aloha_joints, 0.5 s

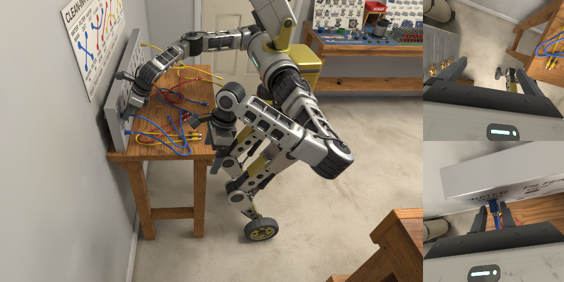R joints 90 -7 -88 52 60 -78 66, 618 63 941, 53 -4 -85, -7 -100 0, 30. L joints 116 91 -93 124 -84 100 -146, 337 380 1011, 20 0 -98, 0 -100 0, 110. Torso joints 358. Base. Camera 442 920 1590, -14 -71 -69, -99 15 4
[2.028, 1.585, -1.626, 2.163, -1.459, 1.743, -2.554, 1.00, 1.569, -0.125, -1.536, 0.903, 1.045, -1.355, 1.149, 0.27, 0.358, 0.000, 0.000, 0.000]

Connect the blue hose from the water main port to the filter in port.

[2.032, 1.581, -1.622, 2.160, -1.454, 1.750, -2.553, 1.00, 1.607, -0.028, -1.512, 1.188, 1.069, -1.653, 1.571, 0.31, 0.355, 0.000, 0.000, 0.000]
